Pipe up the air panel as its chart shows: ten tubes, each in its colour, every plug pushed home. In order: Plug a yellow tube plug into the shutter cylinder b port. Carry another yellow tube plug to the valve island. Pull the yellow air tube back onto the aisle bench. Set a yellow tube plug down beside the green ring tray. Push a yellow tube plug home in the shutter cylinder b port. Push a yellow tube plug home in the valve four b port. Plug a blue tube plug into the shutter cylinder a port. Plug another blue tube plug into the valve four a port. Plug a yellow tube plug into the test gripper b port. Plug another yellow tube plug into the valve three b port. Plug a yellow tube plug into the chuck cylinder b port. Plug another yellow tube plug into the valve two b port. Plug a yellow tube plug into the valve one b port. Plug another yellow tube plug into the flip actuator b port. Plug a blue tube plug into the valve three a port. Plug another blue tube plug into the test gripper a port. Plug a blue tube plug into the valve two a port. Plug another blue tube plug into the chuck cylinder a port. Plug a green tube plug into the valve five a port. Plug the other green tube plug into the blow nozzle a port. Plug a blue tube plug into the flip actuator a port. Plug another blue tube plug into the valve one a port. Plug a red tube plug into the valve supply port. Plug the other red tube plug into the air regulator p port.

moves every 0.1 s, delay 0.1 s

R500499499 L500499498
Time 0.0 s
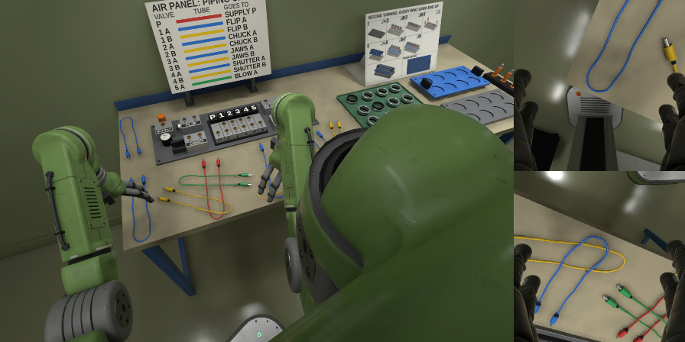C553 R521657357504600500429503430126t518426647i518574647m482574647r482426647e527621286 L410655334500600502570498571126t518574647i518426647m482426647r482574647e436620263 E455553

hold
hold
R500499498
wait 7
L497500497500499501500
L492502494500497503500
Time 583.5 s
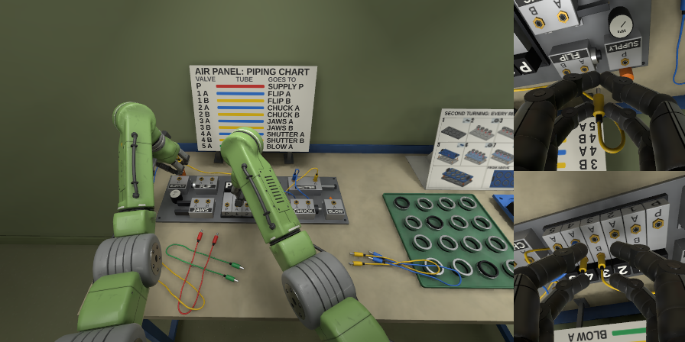C546 R499654371509597524403503525021t518482647i518518647m482518647r482481647e528615288 L435645391508594534403499525000t518507646i518494646m482488647r482512647e443617301 E500546

R523492492499491499500 L502499499
R524494493500492500500 L504501498500498500500
R525495493500493500500 L508503496500495501500
R526496493499493500500 L512505494501493501500
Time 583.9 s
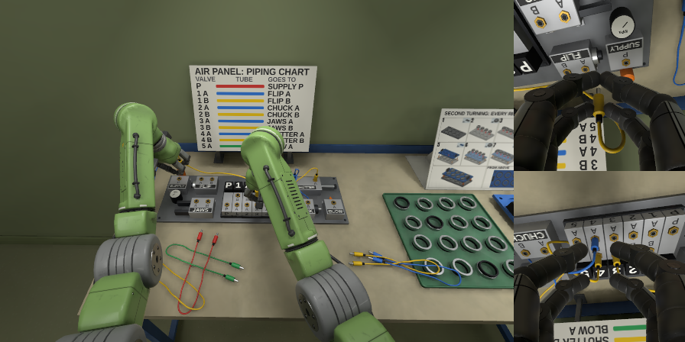C546 R508652368506597525401503512021t518482647i518518647m482518647r482481647e533617284 L436646390507594534403499523000t518507646i518494646m482488647r482512647e444617301 E500546

R526496494499493500500e512506497 L516506493501491501500
R525497495500494500500 L517507492500490502500
R525497496500494500500 L517508491500490502500
R525497497500494500500 L517509491500491501500
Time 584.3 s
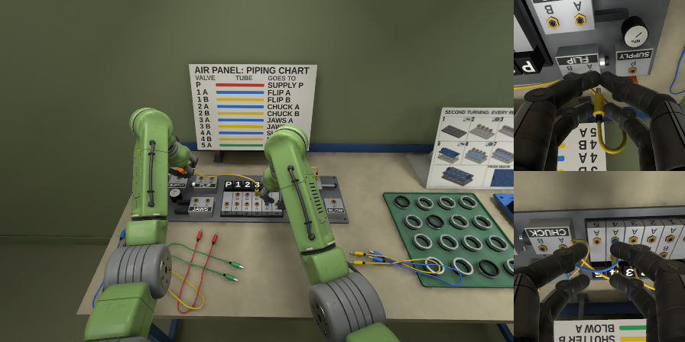C546 R518649366503597525400503502021t518482647i518518647m482518647r482481647e538619282 L442647388500594535401496510000t518507646i518494646m482488647r482512647e448620298 E500546

R525497496500494499500 L516510490500493501500
R525497497500494499500 L515510490501494501500
R525498497500494500500 L515511489501495501500
R525498498500494500500 L514511488500497500500
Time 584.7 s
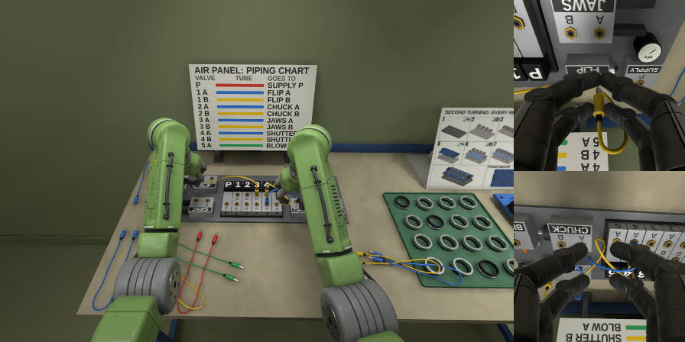C546 R529648365501597526400503493021t518482647i518518647m482518647r482481647e543620280 L449652384495593536400495499000t518507646i518494646m482488647r482512647e452624293 E500546

R525499498500495500500 L513511487500498500500
R524499498500495500500 L512511487
R525500498500495500500 L511511486
R525499498500495499500 L510511485
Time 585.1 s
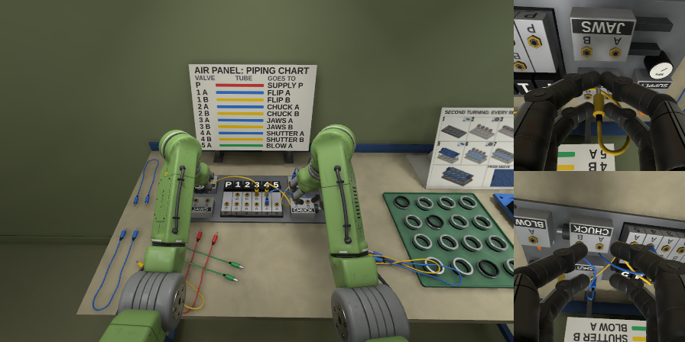C546 R539648365499597526401503485021t518482647i518518647m482518647r482481647e547621279 L454657379494593536400495497000t518507646i518494646m482488647r482512647e455628288 E500546

R524499498500495499500 L509511486
R523499498500495500500 L506512489
R521500498500495500500 L504513492
R517500499 L502513495
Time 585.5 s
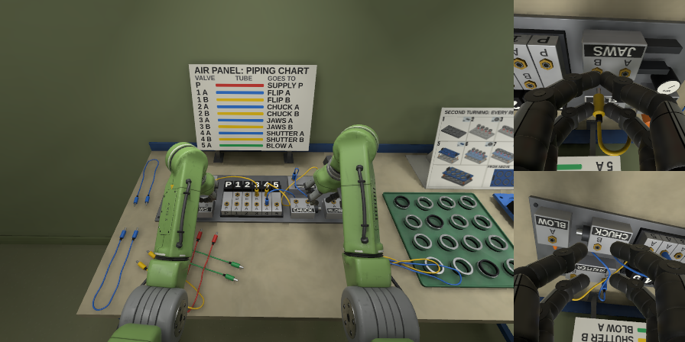C546 R549648364497597525403503478021t518482647i518518647m482518647r482481647e551621279 L457662374494593536400495497000t518507646i518494646m482488647r482512647e456632283 E500546

R512499499500498500500 L501510497
L500505499
hold
hold
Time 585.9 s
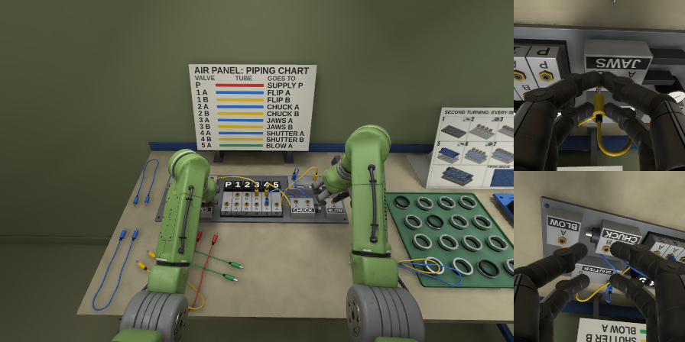C546 R553648364496597525403503475021t518482647i518518647m482518647r482481647e553621279 L458666373494593536400495497000t518507646i518494646m482488647r482512647e456634281 E500546

R500499499
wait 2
R499500499
L499499499
hold
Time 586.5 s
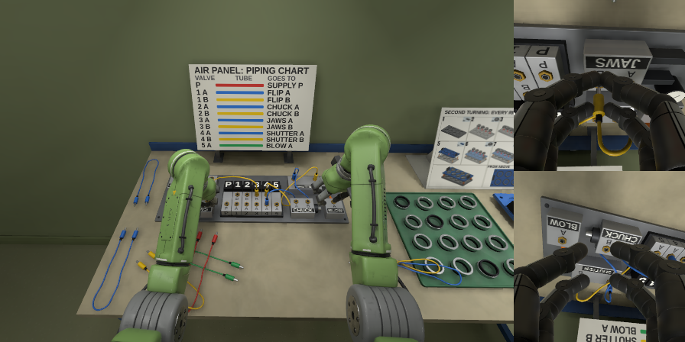C546 R553648364496597525403503475021t518482647i518518647m482518647r482481647e553621279 L458666373494593536400495497000t518507646i518494646m482488647r482512647e456634281 E500546

hold
hold
L500501500e500494501
L500504501
L500505501
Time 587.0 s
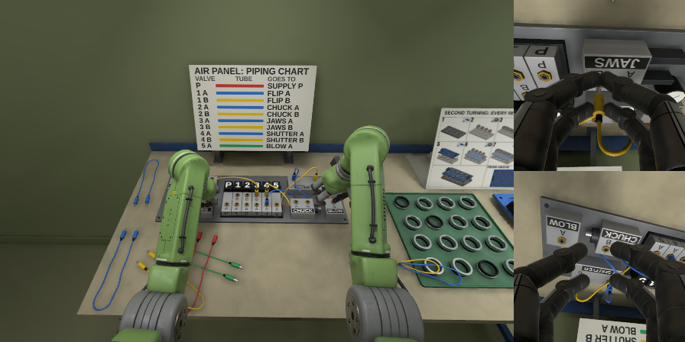C546 R553649364496597525403503475021t518482647i518518647m482518647r482481647e553622279 L457668374494593536400495497000t518507646i518494646m482488647r482512647e456634281 E500546

L500506500
L499503500
L499504499
L500504499
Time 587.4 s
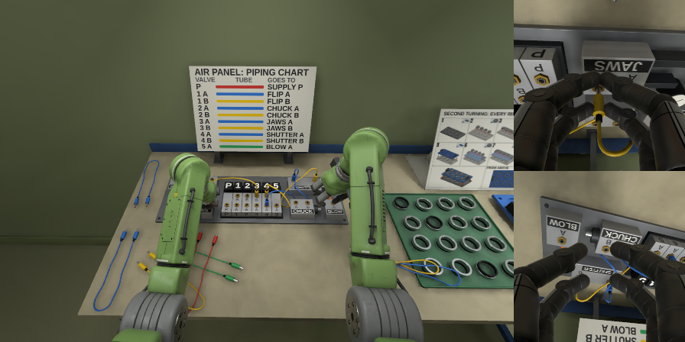C546 R553649364496597525403503475021t518482647i518518647m482518647r482481647e553622279 L457670374494593536400495497000t518507646i518494646m482488647r482512647e455634281 E500546

L500503498
L500502498
hold
hold
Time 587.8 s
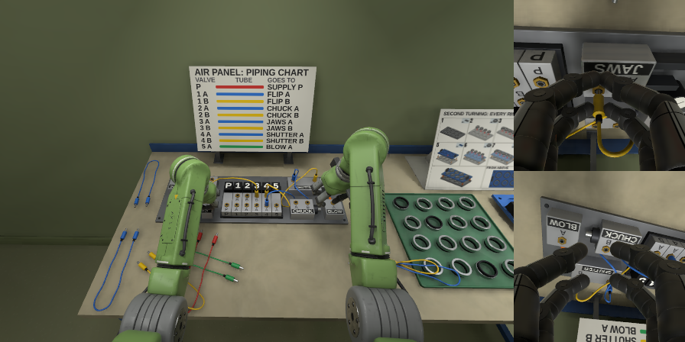C546 R553649365496597525403503475021t518482647i518518647m482518647r482481647e553622279 L457671374494593536400495497000t518507646i518494646m482488647r482512647e455635280 E500546

L500503500
L500504500
Lr500491497
hold
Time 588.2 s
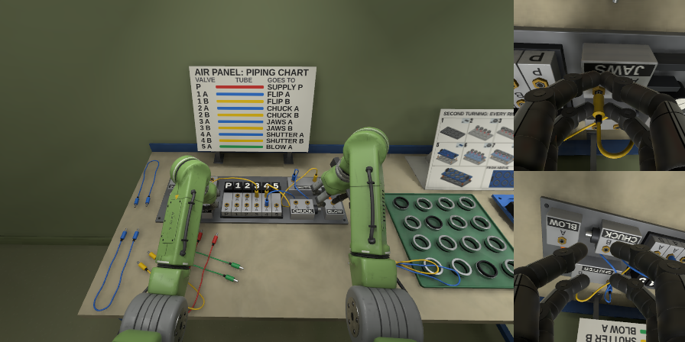C546 R553649365496597525403503475021t518482647i518518647m482518647r482481647e553622279 L457672374494593536400495497000t518507646i518494646m482488647r482512647e455635280 E500546

hold
L499500498
L500499498
L500499499t500500499i500501499m500506498r500494498
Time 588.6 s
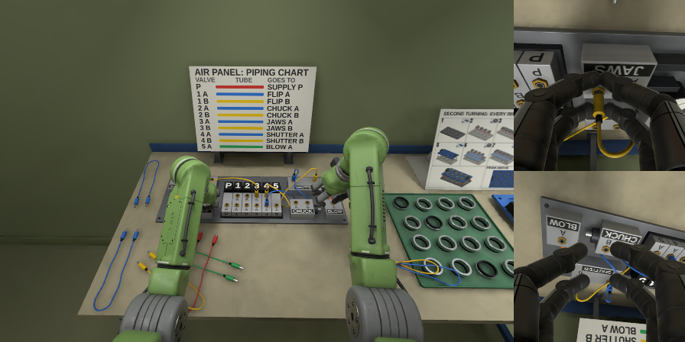C546 R553649365496597525403503475021t518482647i518518647m482518647r482481647e553622279 L457671374494593536400495497000t518507646i518494646m482488647r482512647e455635280 E500546

Lt500505501i500495500m500500499r500500499
Lt500509501i500490501m500496500r500504500
Lt500508501i500490501m500496500r500504500
Lm500496499r500504499
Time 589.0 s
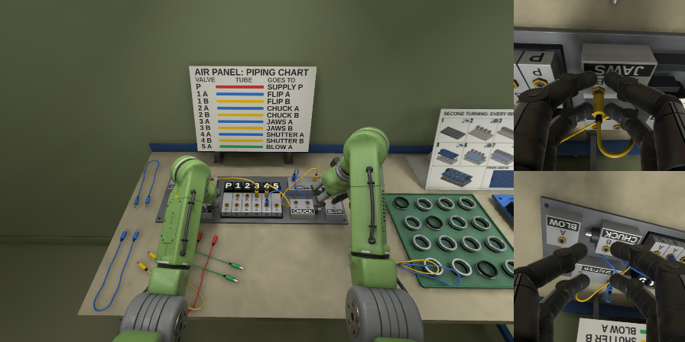C546 R553649364496597525403503475021t518482647i518518647m482518647r482481647e553622279 L457671374494593536400495497009t518513647i518488646m482486647r482514647e455635280 E500546

Li500497500m500498500
Lr500501500
hold
hold
L499498499496500499500m500501500
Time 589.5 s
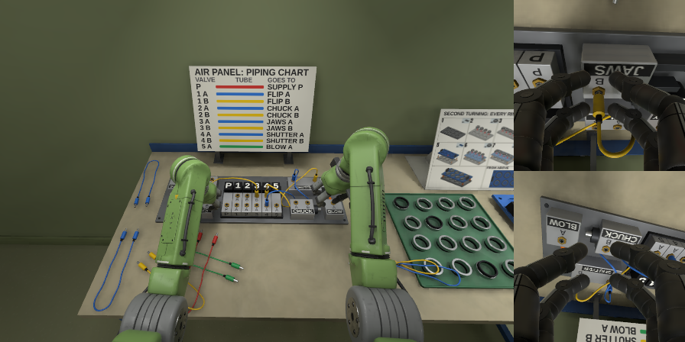C546 R553649364496597525403503475021t518482647i518518647m482518647r482481647e553622279 L457671374494593536400495497017t518516647i518483647m482483647r482517647e455635280 E500546

L499497500492501498500
L499496501490501497500
L500497500490501498500
L500498500493500499500
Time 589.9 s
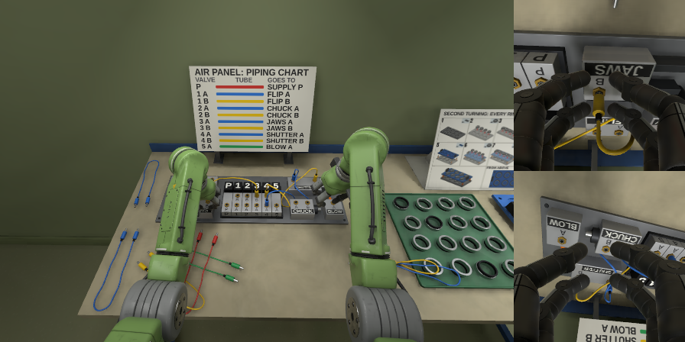C546 R553649364496597525403503475021t518482647i518518647m482518647r482481647e553622279 L457670374497597525400498498017t518516647i518483647m482484647r482517647e455631285 E500546

L500499499
hold
hold
L500499500
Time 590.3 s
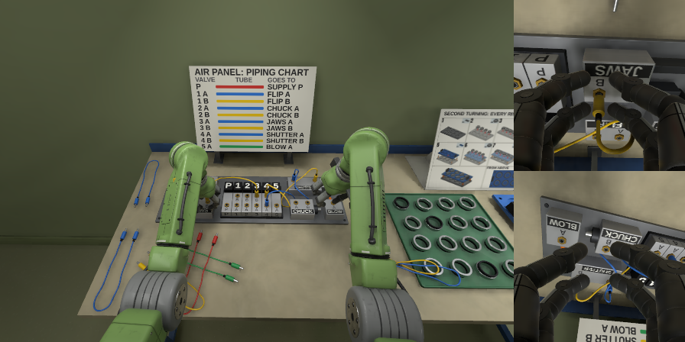C546 R553649364496597525403503475021t518482647i518518647m482518647r482481647e553622279 L457670374497598521400498498017t518516647i518483647m482484647r482517647e455629288 E500546

Lt500497500i500503500m500503500r500497500
Lt500495500i500505500m500506500r500495500
L500499500t500495500i500505500r500494500
Lt500495500i500505500m500506500r500494500
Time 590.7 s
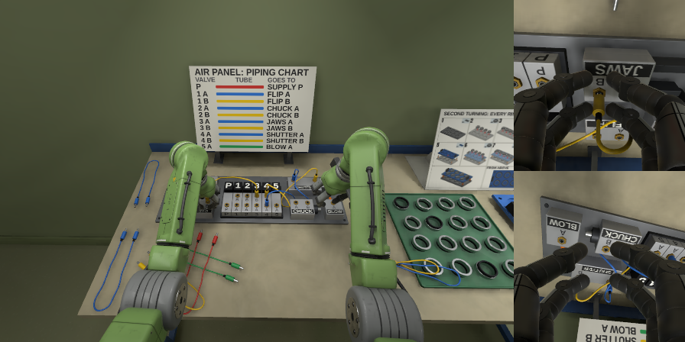C546 R553649364496597525403503475021t518482647i518518647m482518647r482481647e553622279 L457670374497598521400498498010t518513647i518486647m482487647r482514647e455628289 E500546

Lt500495500i500505500m500500499r500499500
Lt500495500i500505500m500500499
L500500499t500495500i500505500
L500502499t500495500i500506500r500499499
